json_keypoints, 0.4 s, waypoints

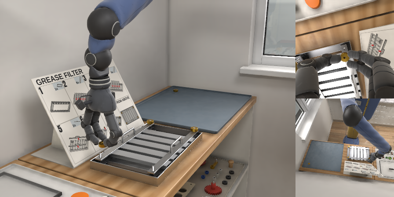R 693 272 76, 0 -1 -100, 98 -21 0, 15, tips 0 -21 159, 15 17 161, -15 17 160. Base. Camera 55 973 488, 54 -80 -28, -83 -56 -1
{"arm": {"points": [693.3, 272.7, 196.4, 676.0, 275.5, 76.4, 710.4, 268.1, 76.4], "thumb": [0.0, -20.8, 159.0], "index": [15.2, 16.8, 160.9], "middle": [-15.2, 17.0, 160.5]}, "base": [0.0, 0.0, 0.000]}

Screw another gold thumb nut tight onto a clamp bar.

{"arm": {"points": [693.2, 272.8, 189.1, 683.5, 274.8, 69.1, 703.4, 270.5, 69.1], "thumb": [0.0, -14.3, 156.1], "index": [15.2, 10.7, 158.3], "middle": [-15.2, 11.9, 158.0]}, "base": [0.0, 0.1, 0.000]}
